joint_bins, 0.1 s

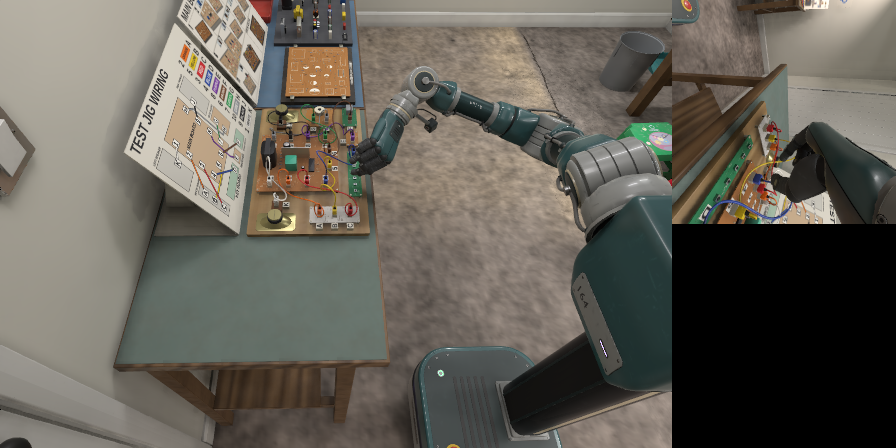R joints -29 52 44 105 -68 73 57, 415 -418 872, 78 5 -62, -3 100 4, 10, tips 15 29 124, 15 65 125, 7 44 74, -10 40 66, -21 39 59. Torso joints 607. Base. Camera 484 217 1550, -3 -57 -82, -100 2 1

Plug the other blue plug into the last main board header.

127 127 130 129 128 129 128 29 128 127 128 128 128 128 128 128 128 128 128 128 128 128 128 128 128 128 128
